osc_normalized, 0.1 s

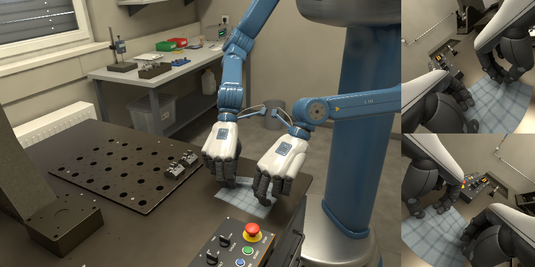R 556 273 7, -4 5 -100, 57 82 1, 0, tips 24 64 171, 33 81 177, 8 76 174, -14 59 82, -30 58 74. L 464 376 9, 5 -4 -100, -86 -51 -2, 30, tips 22 -41 176, 33 -92 177, 9 -92 177, -14 -57 93, -30 -56 83. Camera 784 1075 612, -15 -88 -45, -98 21 -7

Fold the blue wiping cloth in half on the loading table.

[0.000, 0.000, 0.000, 0.000, 0.000, 0.000, 1.00, 0.006, 0.009, -0.004, 0.000, -0.009, 0.002, -0.003, -0.013, -0.001, 0.002, 0.009, -0.003, -0.003, 0.004, -0.006, 0.000, 0.000, 0.000, 0.000, 0.000, 0.000, 1.00, 0.003, -0.069, -0.021, -0.008, 0.036, -0.009, 0.000, 0.035, -0.009, 0.000, 0.000, -0.008, 0.000, -0.002, -0.006]
